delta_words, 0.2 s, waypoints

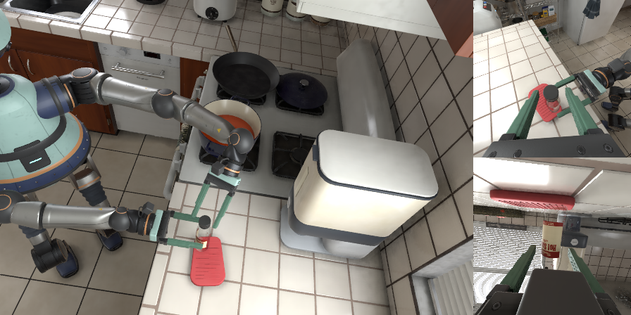R 14 882 399, 99 5 -11, 11 0 99, 66. L 22 798 405, -32 70 -63, -89 0 45, 54. Camera 981, 10 79 61, 99 -13 0

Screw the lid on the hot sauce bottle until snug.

R left 1 up 1 tipaway 0 open 3 L left 1 tipaway 0 open 8
